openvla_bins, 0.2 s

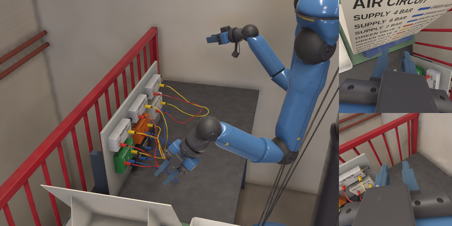R 203 -357 1862, -67 -3 74, 69 -40 61, 28. L -19 198 1211, -59 68 43, -69 -70 17, 28. Base. Camera 1157, -3 -85 -53

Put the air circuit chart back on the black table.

128 128 128 128 128 128 76 115 131 121 172 98 105 77 128 128 128
